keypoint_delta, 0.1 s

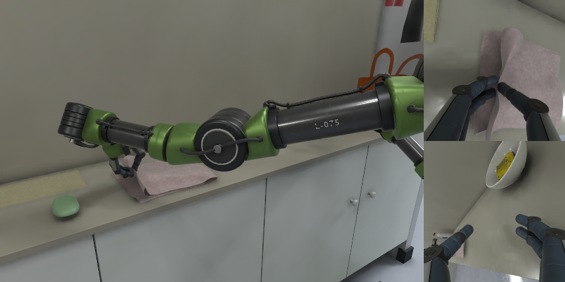R 354 351 1096, -83 42 36, 54 77 33, 70, tips 0 -44 145, 12 43 147, -12 43 147. L -237 385 814, 2 90 43, 80 -27 53, 0, tips 0 13 145, 12 -2 147, -12 -3 146. Camera 436, 0 35 94, 100 1 0

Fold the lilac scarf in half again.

R500500500502504501497497498t500500500i500500500m500500500 L500501500500501499500501499t500492497i500507497m500504498
